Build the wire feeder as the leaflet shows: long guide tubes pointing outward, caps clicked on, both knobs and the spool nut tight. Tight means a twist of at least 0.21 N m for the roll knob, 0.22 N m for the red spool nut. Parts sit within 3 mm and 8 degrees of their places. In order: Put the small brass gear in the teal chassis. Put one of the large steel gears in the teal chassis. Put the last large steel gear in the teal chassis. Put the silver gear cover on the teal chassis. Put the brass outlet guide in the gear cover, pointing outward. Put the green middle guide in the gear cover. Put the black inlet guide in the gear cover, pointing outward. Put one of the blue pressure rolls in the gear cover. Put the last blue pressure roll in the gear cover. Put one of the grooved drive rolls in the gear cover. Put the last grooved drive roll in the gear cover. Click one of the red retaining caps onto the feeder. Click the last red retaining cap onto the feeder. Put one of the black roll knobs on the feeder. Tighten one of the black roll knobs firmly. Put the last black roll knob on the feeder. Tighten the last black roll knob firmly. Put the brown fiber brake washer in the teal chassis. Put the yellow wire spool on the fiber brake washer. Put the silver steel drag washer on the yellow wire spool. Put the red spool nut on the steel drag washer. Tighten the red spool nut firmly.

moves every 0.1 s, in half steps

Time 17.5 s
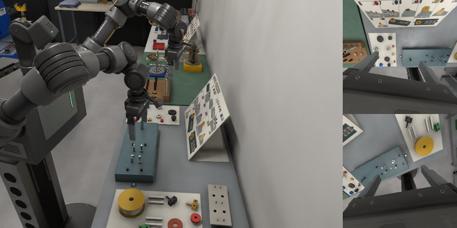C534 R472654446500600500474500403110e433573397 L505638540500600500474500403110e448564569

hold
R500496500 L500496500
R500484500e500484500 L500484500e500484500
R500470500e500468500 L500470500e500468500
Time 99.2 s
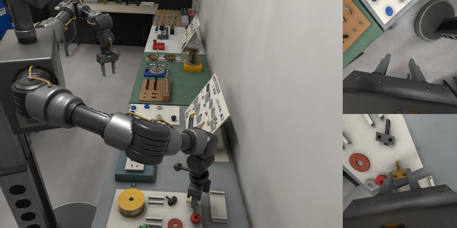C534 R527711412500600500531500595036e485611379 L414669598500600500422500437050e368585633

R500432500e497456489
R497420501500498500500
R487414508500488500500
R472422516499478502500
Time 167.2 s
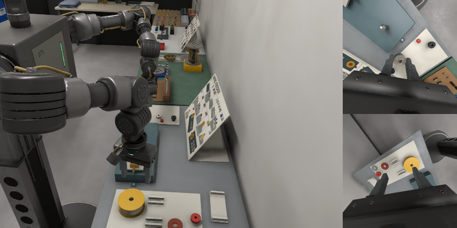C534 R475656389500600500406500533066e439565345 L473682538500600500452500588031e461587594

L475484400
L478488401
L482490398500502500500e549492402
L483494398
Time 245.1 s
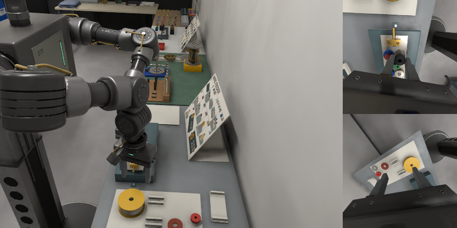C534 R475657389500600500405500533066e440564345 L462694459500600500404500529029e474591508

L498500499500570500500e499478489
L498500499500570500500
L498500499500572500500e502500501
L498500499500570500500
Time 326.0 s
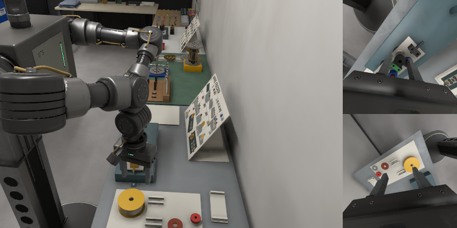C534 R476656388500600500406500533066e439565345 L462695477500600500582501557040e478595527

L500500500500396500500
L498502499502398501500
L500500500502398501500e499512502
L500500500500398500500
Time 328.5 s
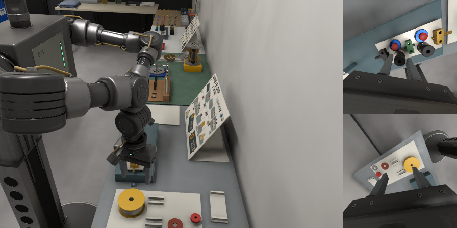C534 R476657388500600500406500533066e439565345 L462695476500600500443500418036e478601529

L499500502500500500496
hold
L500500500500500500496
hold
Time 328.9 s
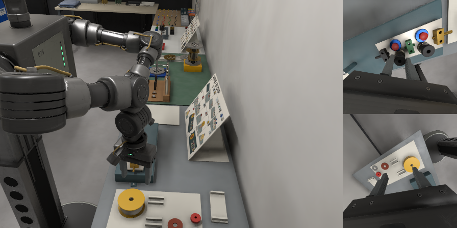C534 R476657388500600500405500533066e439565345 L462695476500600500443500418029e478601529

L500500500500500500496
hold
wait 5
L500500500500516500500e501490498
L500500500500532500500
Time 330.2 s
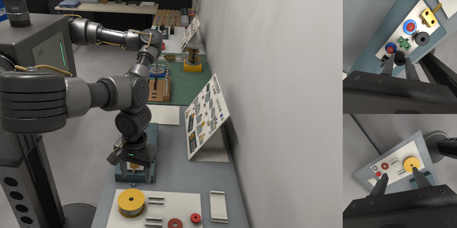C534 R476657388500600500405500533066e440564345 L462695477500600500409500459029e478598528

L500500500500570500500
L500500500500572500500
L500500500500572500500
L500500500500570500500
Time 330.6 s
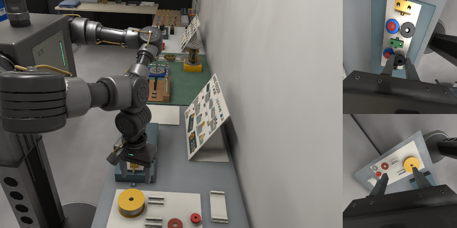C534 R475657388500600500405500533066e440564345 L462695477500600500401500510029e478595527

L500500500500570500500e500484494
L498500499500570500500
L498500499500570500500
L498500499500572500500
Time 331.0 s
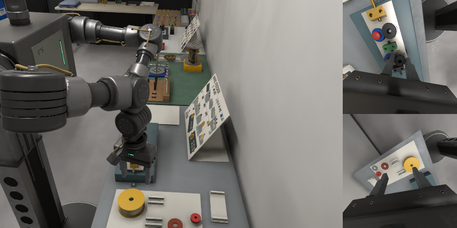C534 R476657388500600500405500533066e440564345 L462695477500600500419500558029e478593525

L498500499500570500500e499484489
L498500499500570500500
L498500499500572500500
L500500500500570500500
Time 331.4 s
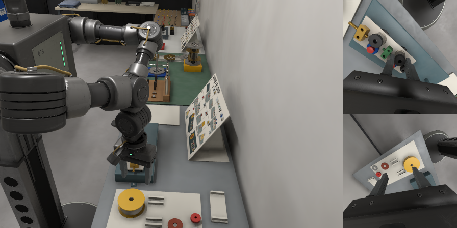C534 R476656388500600500406500533066e440564345 L462695477500600500453500588029e478590523

L500500500500570500500e499484491
L498500499500570500500
L498500499500570500500
L498500499500572500500
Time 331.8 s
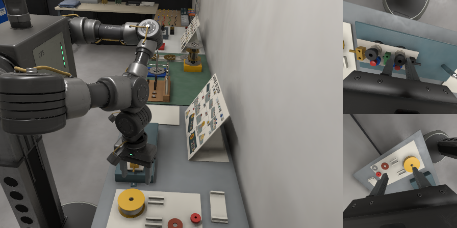C534 R476656388500600500406500533066e439565345 L462695477500600500510500600029e478587522

L498500499500572500500e498484487
L498502499500570500500e499496496
L498502499500568500500e501510504
L498500499500570500500
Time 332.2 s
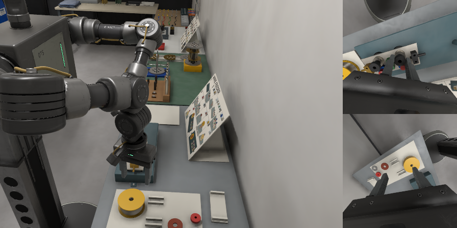C534 R475657388500600500406500533066e439565345 L462695477500600500553500585029e478586521

L498500499499570502500
L498502499499570502500
L498500499500572500500e501506503
L500500500500570500500
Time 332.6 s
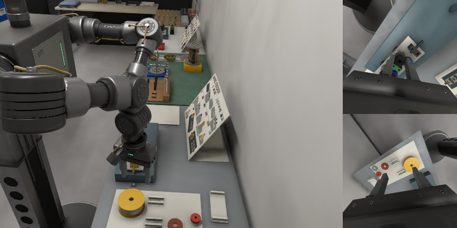C534 R476656388500600500406500533066e439564345 L462695477500600500591500541029e477585520

L500502500499570502500
L500502500500572500500
L500502500500570500500e502508507
L500502500500570500500
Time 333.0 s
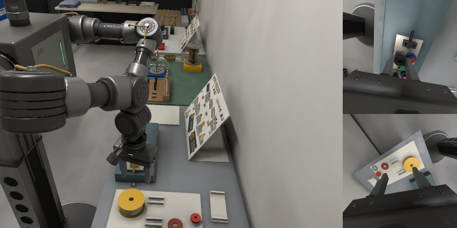C534 R475656388500600500406500533066e440564345 L462695477500600500599500490029e477585520

L500500500500570500500
L500500500500570500500
L500500500500570500500e501506504
L500500500500570500500e503514511
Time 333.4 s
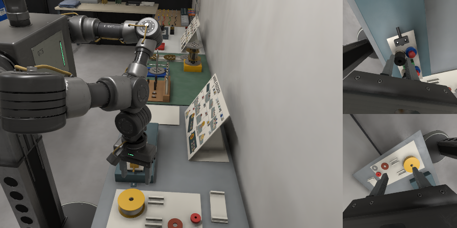C534 R475657388500600500406500533066e440564345 L462695477500600500581500441029e477585520

L500502500499570502500
L500502500499570502500
L500502500500570500500
L500502500500570500500
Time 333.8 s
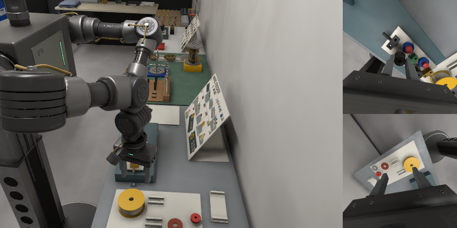C534 R475656389500600500406500533066e440564345 L462695477500600500541500409029e477584520

L500502500500572500500
L500502500500568500500
L500502500500556500500
L500502500500542500500
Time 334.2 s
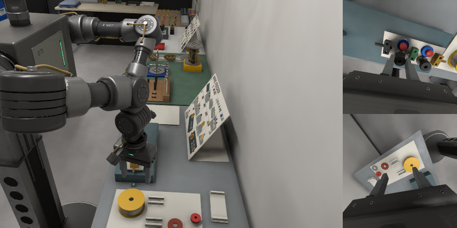C534 R475656389500600500405500533066e440564345 L462695476500600500497500400029e477582518

L500502500500522500500
hold
hold
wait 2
L500502500500500500515
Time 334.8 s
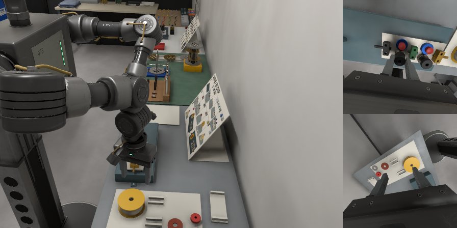C534 R475656388500600500405500533066e440564345 L462695476500600500491500400029e477581517

L500502500500500500511
hold
hold
L500498500500494500500
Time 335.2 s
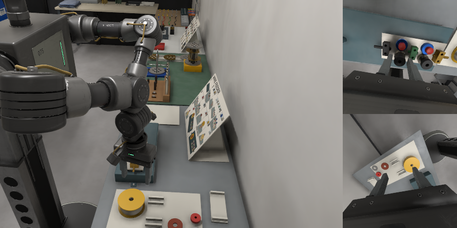C534 R476657388500600500406500533066e440564345 L462695476500600500491500400040e477582517

L500498500500488500500
L500500500500476500500
L500500500500460500500
L500500500500440500500e502506507
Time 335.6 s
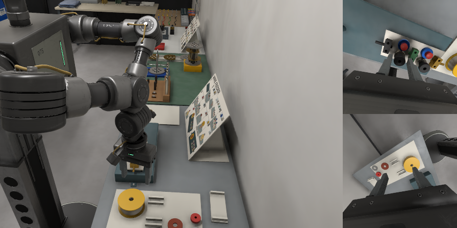C534 R475656388500600500406500533066e440564345 L462695476499600500509500400040e477583518

L499500502500418500500
L500500500500402500500
L500500500500400500500
L499500502500398500500
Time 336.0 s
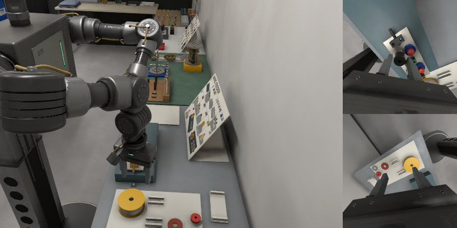C534 R475656388500600500405500533066e440564345 L462695476499600500575500434040e478586521

Re499500502 L500500500501398498500e501516509
L498500499501398498500
L498500499500398500500
L500500500500398500500
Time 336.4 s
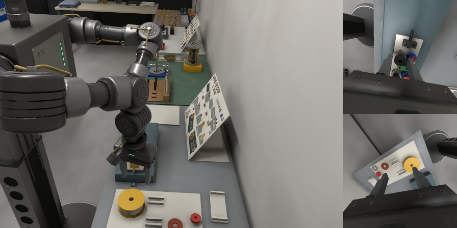C534 R475657388500600500406500533066e439564345 L462695476500600500600500503040e478590524

L500500500500398500500
L499500502500396500500e501516511
L500500500500398500500
L500500500500398500500
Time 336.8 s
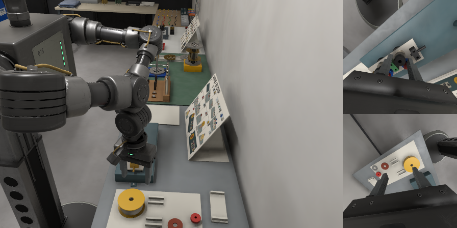C534 R476656389500600500406500533066e440564345 L462695477500600500576500565040e478594526

L500500500500398500500
L500500500500398500500
L500500500502398501500e499514502
L500500500502398501500
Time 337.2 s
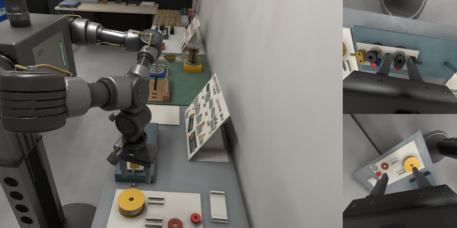C534 R476657389500600500405500533066e440564345 L462695477500600500511500599040e478599528

L500500500500398500500
L500500500500398500500e499506502
L498500499500396500500e500492494
L500500500500396500500
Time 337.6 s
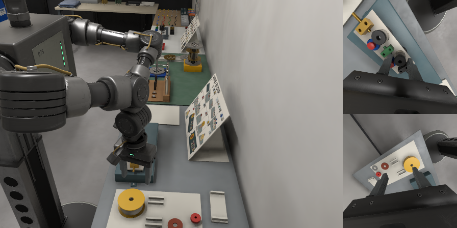C534 R476656389500600500406500533066e439564345 L462695476500600500432500574040e478600529

L500500500500398500500e499508502
L499500502502398501500e501492496
L497500501502398501500
L498500499500396500500e499506502
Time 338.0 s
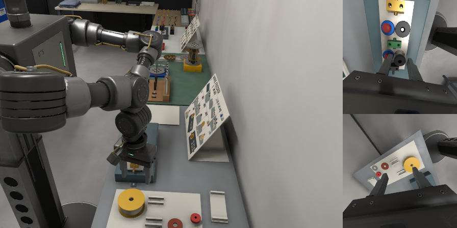C534 R476656388500600500406500533066e439564345 L462695476500600500400500508040e478600528

L500500500500396500500e500496500
L500498500500398500500e501490496
L500500500500398500500
L500500500500410500500
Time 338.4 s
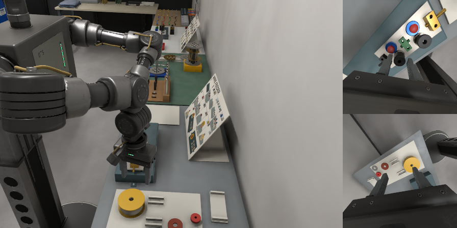C534 R476657388500600500406500533066e439565345 L462695476500600500422500437040e478600529

L500500500500428500500
L499500502500454500500e499504502
L499500502500480500500
hold
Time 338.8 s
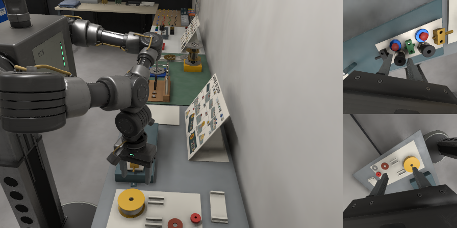C534 R475657388500600500406500533066e439564345 L462695476500600500443500418040e478602529

hold
hold
L500500500500500500496
hold
hold
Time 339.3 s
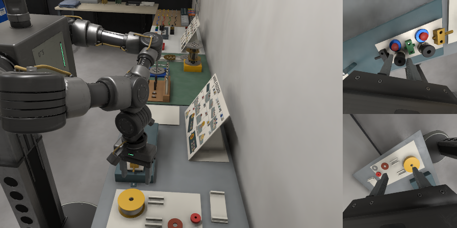C534 R476657388500600500406500533066e439564345 L462695476500600500442500418036e478602529

L500500500500500500496
hold
L500500500500500500496
hold
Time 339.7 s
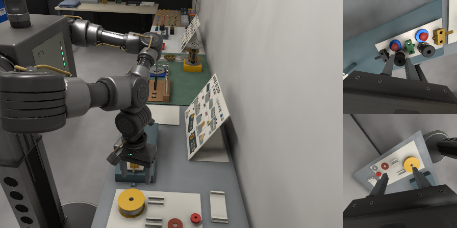C534 R476657389500600500405500533066e439564345 L462695476500600500442500418029e478602529

L498500499500500500496
hold
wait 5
L500500500500514500500
L500500500500532500500
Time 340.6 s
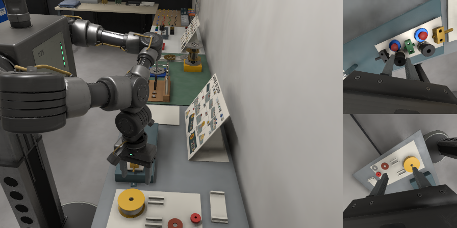C534 R476657389500600500405500533066e439564345 L462695476500600500440500420029e478602529

L500500500500550500500
L500500500500564500500
L500500500500570500500
L500500500500570500500e501482496
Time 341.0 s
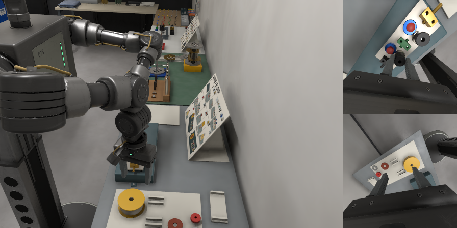C534 R475657388500600500406500533066e439564345 L462695476500600500409500459029e478600528

L500500500500570500500
L500500500500572500500
L500500500500570500500
L500498500500570500500
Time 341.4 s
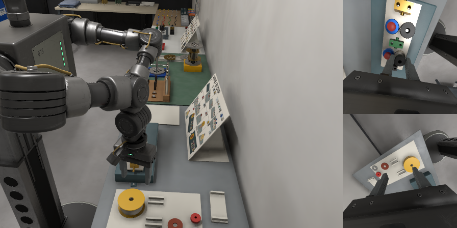C534 R475657388500600500405500533066e440564345 L462695476500600500400500510029e478597527

L500498500500570500500e500482492
L500498500500572500500
L500498500500570500500
L500498500500570500500
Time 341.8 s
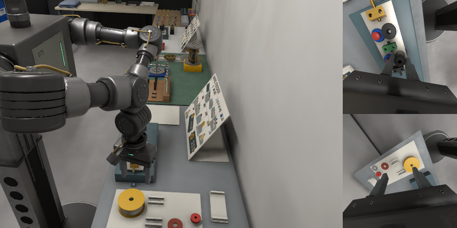C534 R475656388500600500406500533066e439564345 L462695476500600500419500558029e478594526

Re500498500 L500498500500570500500e500482492
L500498500500572500500
L500498500500570500500
L500498500500570500500
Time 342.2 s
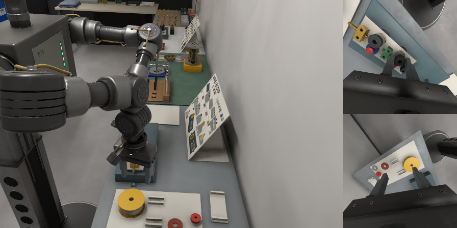C534 R476657389500600500406500533066e439564345 L462695477500600500459500591029e478591524

Re500498500 L500498500500570500500e499482491
L500498500500572500500
L500498500500572500500
L500498500500570500500
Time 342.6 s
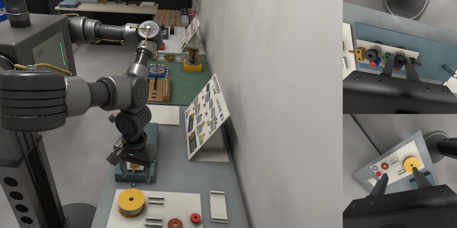C534 R475656389500600500405500533066e439564346 L462695477500600500504500600029e478589523

L500498500500570500500
L500498500500570500500e497482489
L500498500500572500500
L500498500500570500500e499494496
